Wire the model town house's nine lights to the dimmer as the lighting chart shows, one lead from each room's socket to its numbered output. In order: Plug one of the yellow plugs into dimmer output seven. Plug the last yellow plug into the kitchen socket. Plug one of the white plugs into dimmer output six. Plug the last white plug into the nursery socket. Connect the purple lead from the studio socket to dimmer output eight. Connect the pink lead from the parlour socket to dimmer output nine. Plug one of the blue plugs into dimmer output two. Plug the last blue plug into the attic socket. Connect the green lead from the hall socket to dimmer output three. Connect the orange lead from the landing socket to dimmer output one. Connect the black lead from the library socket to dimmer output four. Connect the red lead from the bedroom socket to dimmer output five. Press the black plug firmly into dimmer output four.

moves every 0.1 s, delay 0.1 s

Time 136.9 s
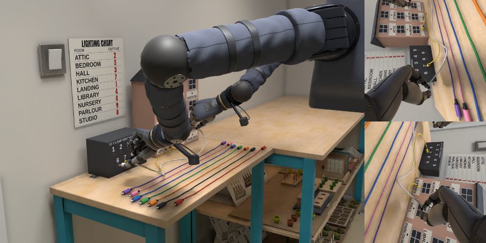C512 R511579596467564569410501457000t515536624i516559625m506544566r490542560l478541554e600505619 L460588516423564508498510401000t515464624i516442626m507455566r490458559l478459553e493511424

R490493490499487500500 L501505510503513499500e502505497
R487492490500487500500 L500505511503514500500
R486493492500486500500 L499506512502514500500
R486495493499487500500 L499508512502513499500
R486495493499488500500 L499506512503512499500
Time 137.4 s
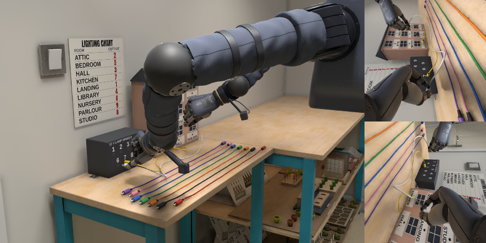C512 R504575590450565558424501435000t515536624i516559625m506544567r490542560l478541554e600500619 L461591523429563530473515405001t515464624i516442626m507455566r490458559l478459553e494515422

R487496493500489500500 L499507510502510499500e506522499
R487497494500491501500 L498508509501508499500t501492498i501507498r500500499e495501513
R488497496500492501500 L497505509502508500500t501493498i501506498m500500499e485480524
R490499499500494500500 L497502508502507500500t501494499
R492501501500495500500 L497502507501505499500t500495499m500501500
